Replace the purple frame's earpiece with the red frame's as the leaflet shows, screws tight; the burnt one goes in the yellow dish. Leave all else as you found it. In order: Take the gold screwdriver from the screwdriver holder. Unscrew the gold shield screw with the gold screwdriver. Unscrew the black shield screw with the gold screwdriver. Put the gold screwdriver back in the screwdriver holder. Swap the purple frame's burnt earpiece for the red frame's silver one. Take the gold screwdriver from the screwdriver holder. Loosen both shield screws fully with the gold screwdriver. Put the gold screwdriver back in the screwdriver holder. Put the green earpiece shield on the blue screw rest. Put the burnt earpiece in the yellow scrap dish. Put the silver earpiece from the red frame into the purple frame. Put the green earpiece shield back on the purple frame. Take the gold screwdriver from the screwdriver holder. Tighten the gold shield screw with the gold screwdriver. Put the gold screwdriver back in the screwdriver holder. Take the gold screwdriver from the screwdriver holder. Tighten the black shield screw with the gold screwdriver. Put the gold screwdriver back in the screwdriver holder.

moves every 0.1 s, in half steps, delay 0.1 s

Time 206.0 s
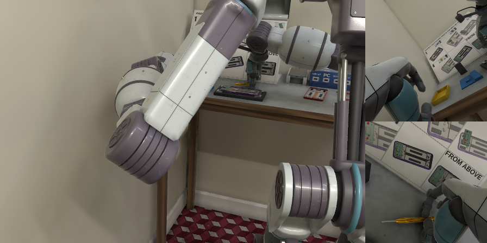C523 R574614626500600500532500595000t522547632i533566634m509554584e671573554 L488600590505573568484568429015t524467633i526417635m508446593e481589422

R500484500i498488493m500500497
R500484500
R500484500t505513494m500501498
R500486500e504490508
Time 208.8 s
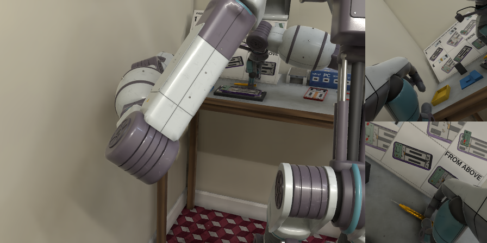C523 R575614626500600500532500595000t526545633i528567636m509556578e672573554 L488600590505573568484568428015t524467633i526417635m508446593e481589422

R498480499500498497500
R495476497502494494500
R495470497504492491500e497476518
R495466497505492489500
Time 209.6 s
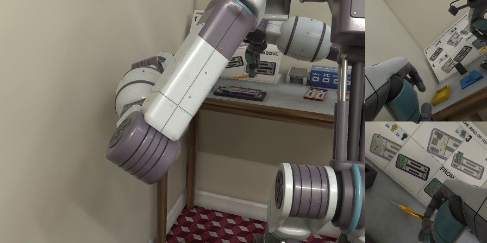C523 R573603625511599506523492597000t526545633i528567636m509556578e670566559 L488600590504573568484568429015t524467633i526417635m508446593e481589422

R486470488508486481500e490466522
R485468487508484479500
R484468484509484477500
R485474482509484477500t500505498
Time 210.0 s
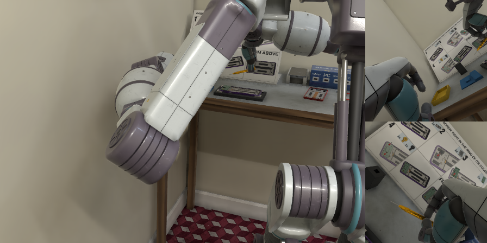C523 R571596623524596514510483598000t526545633i528567636m509556578e667559564 L488600590504573568484568429015t524467633i526417635m508446593e481589422

R483474483509482477500
R481474482510482475500
R480478479510482475500
R480482479510480475500e481460521
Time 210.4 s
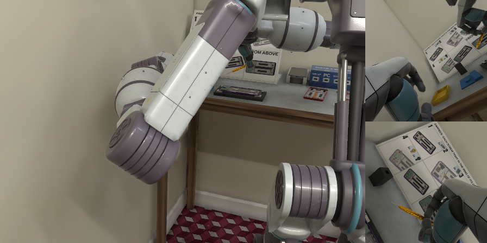C523 R568590619538589525494475597000t526545633i528567636m509556578e664552568 L488600590504573568484568429015t524467633i526417635m508446593e481589422

R480486479511480474500
R482486480511482474500
R479490481510482475500
R479492481510482475500
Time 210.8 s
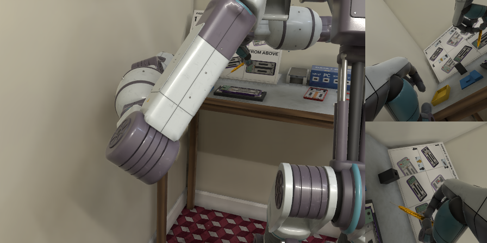C523 R565586616550577539475470592000t526545634i528567635m509556578e659544572 L488600590504573568484568428015t524467633i526417635m508446593e481589422

R481494482510482475500
R479494481510482475500
R479494481510482475500e478482507
R480496479510482475500e483502500
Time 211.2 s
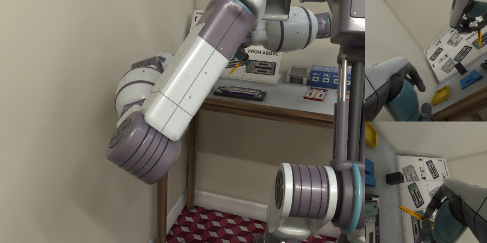C523 R560584612557564552457469585000t526545634i528567635m509556578e654538574 L488600590504573568484568428015t524467633i526417635m508446593e481589422

R479496481509482477500e486514495
R480496483509482477500e489518495
R480496483512482476500e489518495
R479500481512482476500e490520493
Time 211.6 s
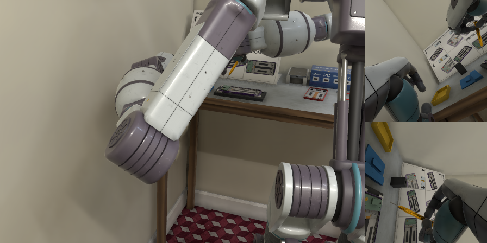C523 R556582609559549564440473576000t526545634i528567635m509556578e650540574 L488600590505573568484568429015t524467633i526417635m508446593e481589422

R479498481510484478500e493520493
R480498483510484478500e495520494
R480500483508484479500e497522493
R481498485508484479500e500520493
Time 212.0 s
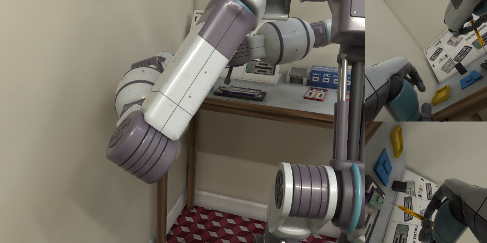C523 R551581605557533575427478565000t526545634i528567635m509556578e648544573 L488600590505573568484568428015t524467633i526417635m508446593e481589422

R483498483509484480500e501522491
R483500483509484480500e502524490
R483502486508486481500e504526488
R484502489510486482500e505526489
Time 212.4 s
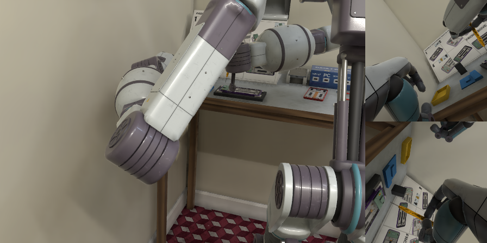C523 R547580602552519583417487555000t526545634i528567635m509556578e648549571 L488600590505573568484568428015t524467633i526417635m508446593e481589422

R485504487509486484500e506530487
R485502487506488485500e508530486
R485500490506490485500e505520489
R487502491506490487500e502512494
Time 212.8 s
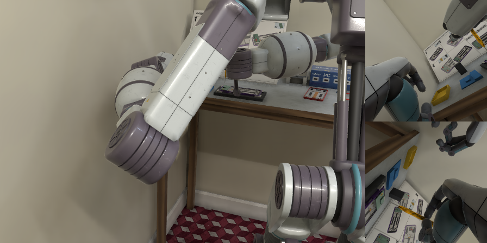C523 R543580599545508589411496545000t526545634i528567635m509556578e649556567 L488600590505573568484568429015t524467633i526417635m508446593e481589422

R492502494506492492500
hold
R500500500500500500500
hold
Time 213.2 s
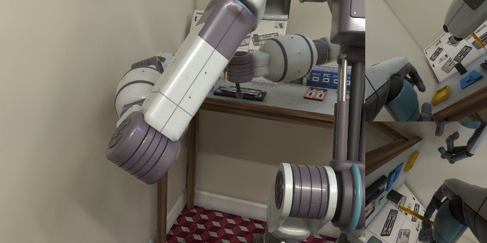C523 R541580598541502591409499541000t526545634i528567635m509556578e650556567 L488600590505573568484568429015t524467633i526417635m508446593e481589422

R500500500
R503502507491500503500e515526486
R504504512484500506500e523546474
R503508507489500505500
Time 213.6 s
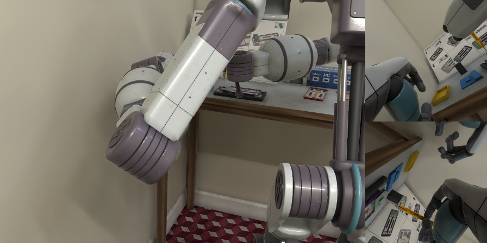C523 R541580599542505591409499542000t526545634i528567635m509556578e651559566 L488600590505573568484568429015t524467633i526417635m508446593e481589422

R500508497
R499510494500500500500t499505497
R498512496
R498510496
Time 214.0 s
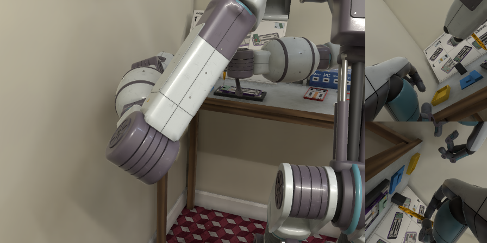C523 R542582599542511590409500542000t526545634i528567635m509556578e652563563 L488600590505573568484568429015t524467633i526417635m508446593e481590422

R498508496
R500506497
hold
hold
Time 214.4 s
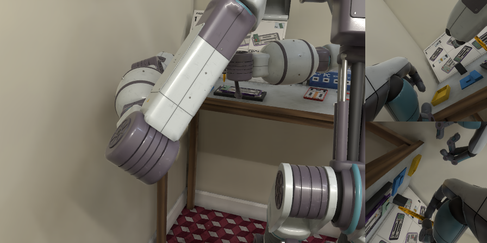C523 R541584598542511590409500542000t525545633i528567635m509556578e652565563 L488600590504573568484568428015t524467633i526417635m508446593e481590422

hold
R503500500500498503500
R504502501498496506500
R502502501
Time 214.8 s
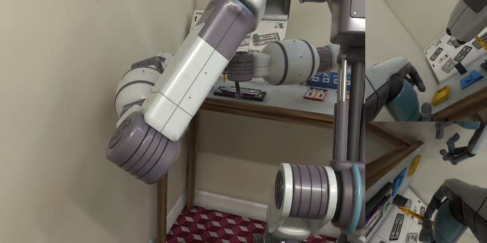C523 R541584598541511591409498541000t525545633i528567635m509556578e652565563 L488600590505573568484568429015t524467633i526417635m508446593e481590422

R499502502
hold
hold
hold
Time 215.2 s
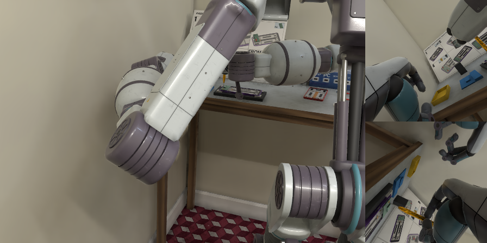C523 R541585598540513591409498541000t525545633i528567635m509556578e654565562 L488600590505573568484568428015t524467633i526417635m508446593e481590422

hold
R498500499
R497500500
hold
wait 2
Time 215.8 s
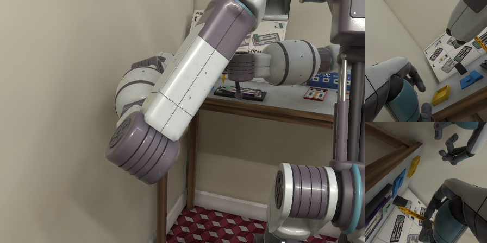C523 R541585598540513591409498541000t525545633i528567635m509556578e653565562 L488600590505573568484568429015t524467633i526417635m508446593e481590422

hold
R499498502
R499500502
R500502500
R501504498
R500504500
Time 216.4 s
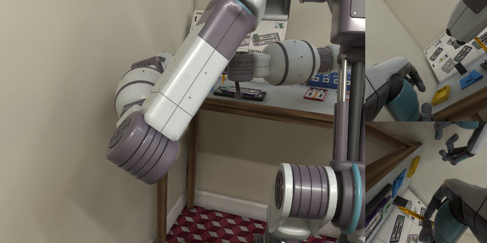C523 R541585598540513591409498541000t525545633i528567635m509556578e653565562 L488600590505573568484568428015t524467633i526417635m508446593e481590422

hold
R500504500
hold
hold
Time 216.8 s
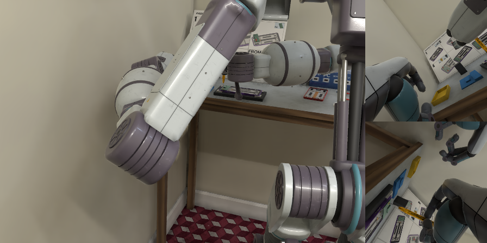C523 R541586598540513591409497540000t524545633i528567635m509556578e653565562 L488600590505573568484568429015t524467633i526417635m508446593e481589422

hold
hold
R501502498502492501500
R503502500502482501500
R506502499502478501500
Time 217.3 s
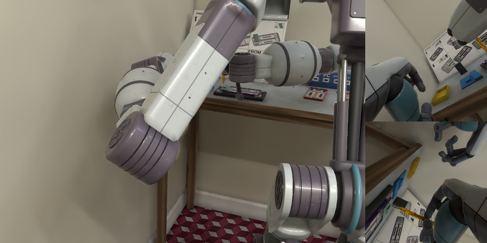C523 R541586598536512592407497537000t524545633i528567635m509556578e654565562 L488600590505573568484568429015t524467633i526417635m508446593e481589422

R506502499500478500500e543474508
R503502500500478500500
R502502501500476500500
R503502500500474500500
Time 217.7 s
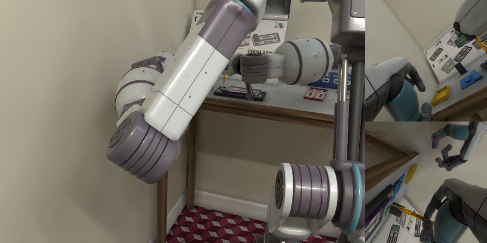C523 R541586598519512598402497519000t524545633i528567635m509556578e666559564 L488600590505573568484568429015t524467633i526417635m508446593e481589422

R506502499500474500500e548464509
R504502501500474500500
R503502502500474500500
R504500501500472500500t502506497
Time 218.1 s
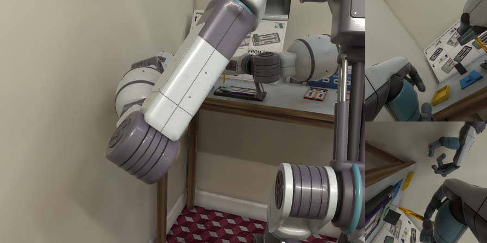C523 R541586598503512599400497503000t524545633i528567635m509556578e673554565 L488600590505573568484568429015t524467633i526417635m508446593e481589422

R503500500499472502500e548460502
R504500501499472502500
R503500502500472500500
R502502501500472500500
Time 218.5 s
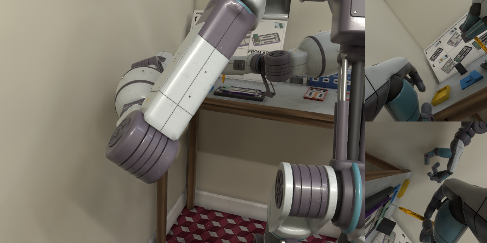C523 R540586598483512598401496483000t524545633i528567635m509556578e683546565 L488600590505573568484568429015t524467633i526417635m508446593e481589422

R503500502500474500500
R503502502500474500500e534476497
R503502502500474500500
R503502502498476499500
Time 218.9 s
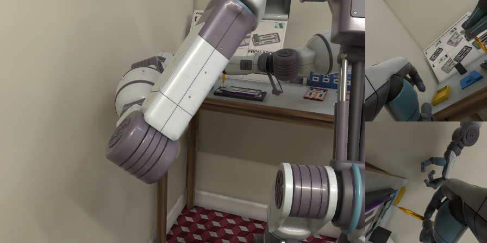C523 R540586598465511593406496465000t524545633i528567635m509556578e691541564 L488600590505573568484568429015t524467633i526417635m508446593e481589422

R503502502500478500500
R502502501500480500500
R502502501500482500500
R502500501500488500500
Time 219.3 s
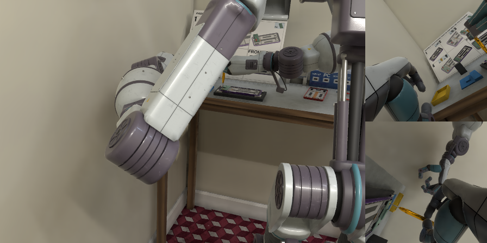C523 R540586598451512587413496451000t524545633i528567635m509556578e697541562 L488600590505573568484568429015t524467633i526417635m508446593e481589422

hold
hold
hold
Lt505498501i499495503m500500501
Lt531483503i499478510m499500518
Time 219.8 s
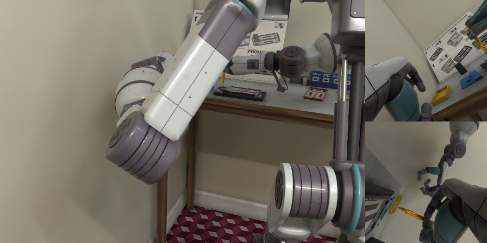C523 R540586598448512585414496448000t524545633i528567635m509556578e699542560 L488600590505573568484568429015t524467633i526417635m508446593e481589422

Lt553460494i501438505m497464555
Lt554440476i509425491m497399552
Lt527431461i509434473m499376515
Lt492440462i510472483m501409481
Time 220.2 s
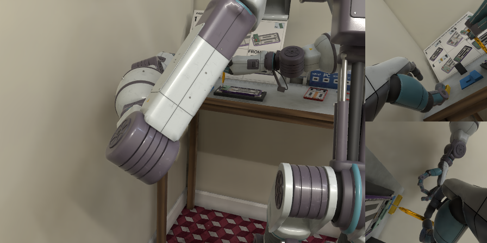C523 R540586598448512585414496448000t524545633i528567635m509556578e699542560 L488600590504573568484568429028t578431629i527357643m506408651e481590422

Lt486465476i506489490
Lt491488491i503501501m500491493
Lt500499499i500519512m500510507
Lt504504503i497549516m500539516
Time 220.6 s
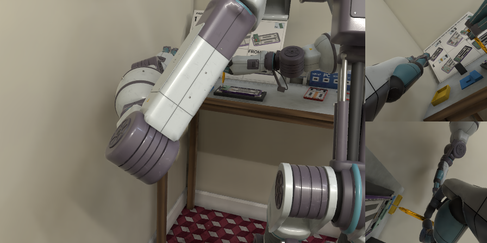C523 R540586598448512585414496448000t524545633i528567635m509556578e699542560 L488600590505573568484568429032t576374592i537326623m506317632e481589422

Lt505506505i497561505m501563509
Lt506507505i498548494m501560496
Rt503506497i500496498 Lt505504502i499523493m500534492
Lt503502501i500509496
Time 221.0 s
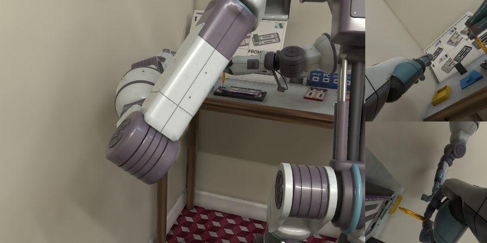C523 R540586598448512585414496448000t524545633i528567635m509556578e699542560 L488600590504573568484568428000t582380597i533394633m507387642e481589422

Lt501501501i500503498m500505497
hold
Li499512494m500515492
Li499516491m500518490
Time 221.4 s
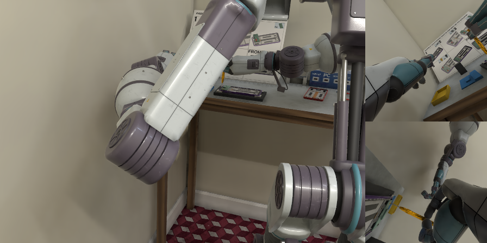C523 R540586598448512585414496448000t526545633i528567635m509556578e699542560 L488600590505573568484568429000t584382598i533399630m507395638e481589422

Li499515491m500517490
Li500513490m500515489
Li500512489m500513488
Li500510488m500511487
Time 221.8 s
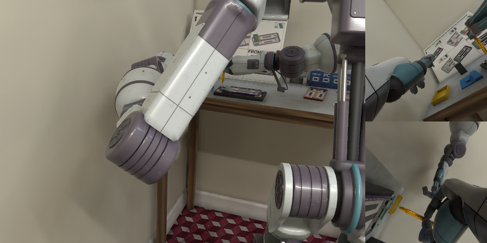C523 R540586598448512585414496448000t526545633i528567635m509556578e699542560 L488600590505573568484568429000t584382598i532418619m507416625e481589422

Li500508488m500509486
Li500508488m500508486
Li500508487m501509486
Li500508487m500509485
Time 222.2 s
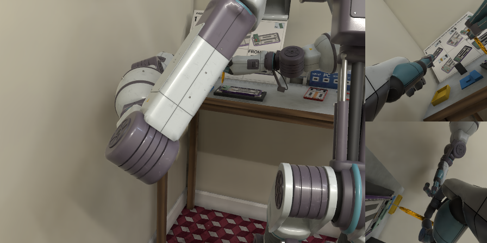C523 R540586598448512585414496448000t526545633i528567635m509556578e699542560 L488600590505573568484568429000t584382598i532430603m507430607e481589422

Li500507486m500508485
Li500500501m500500501
Lt498500500i500499500m500499500
Lt497499500i500500499m500500499
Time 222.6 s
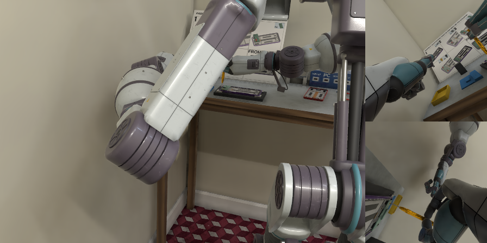C523 R540586598448512585414496448000t526545633i528567635m509556578e699542560 L488600590505573568484568429000t584382598i532439588m507439591e481589422

Lt496498500i500500498m500500498
Lt494497499i500500498m500500498
Li500500498m500500497
Lm500500497
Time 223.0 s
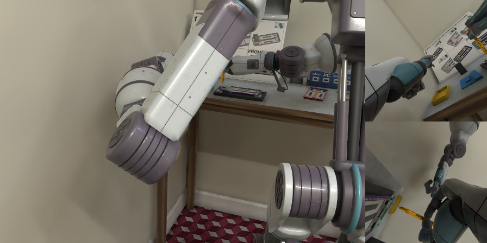C523 R540586598448512585414496448000t526545633i528567635m509556578e699542560 L488600590505573568484568429000t579380598i532438589m507438592e481589422

Lt496499499i500500497m500500496
Lt500501501i500503502
Lt515519513i499507527m500502499
Lt517556538i496490556m500504502
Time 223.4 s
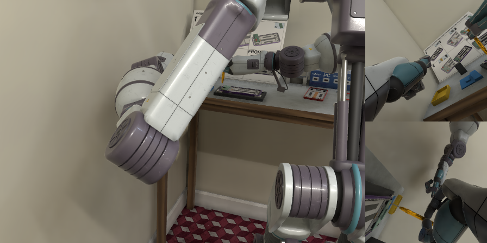C523 R540586598448512585414496448000t526545633i528567635m509556578e699542560 L488600590505573568484568429000t574378597i532439586m507438587e481589422

Lt489594552i493450562m501504502
Lt435613540i491431537m501504502
Lt432582519i494447510m501503503
Rt500506497 Lm500503503
